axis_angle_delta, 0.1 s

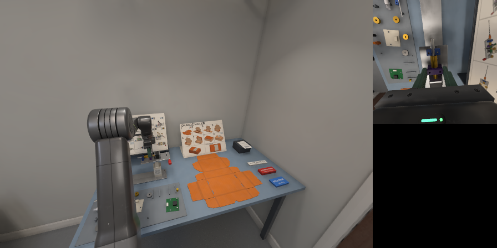R 583 -296 200, 1 0 -100, 91 -40 0, 39. Camera -96 -59 707, 71 -58 -40, -63 -78 0

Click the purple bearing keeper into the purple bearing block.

position: 0.0 0.0 -0.3; rotation: -0.67 -0.69 0.28 0.1; gripper: 0.0
